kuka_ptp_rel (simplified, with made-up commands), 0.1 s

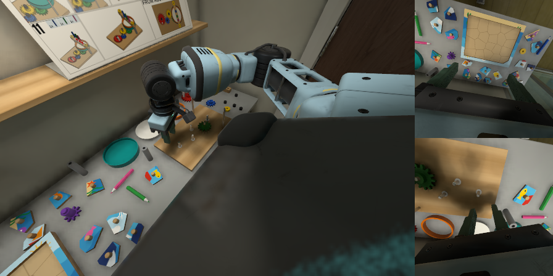R joints 107 56 -78 117 80 -91 39, 473 -253 846, 7 2 -100, -36 93 -1, 35. L joints 117 46 -62 105 94 -115 60, 490 249 1004, 0 0 -100, 0 100 0, 110. Torso joints 351. Base. Head -55 52. Camera 177 -61 1245, 36 -51 -78, -82 -58 0

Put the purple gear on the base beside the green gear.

R: PTP_REL {A1 0.33, A2 -3.63, A3 0.19, A4 -1.48, A5 -0.21, A6 -0.60, A7 2.28}
L: PTP_REL {A1 -0.08, A2 0.02, A3 -0.03, A4 0.00, A5 -0.05, A6 0.06, A7 -0.04}
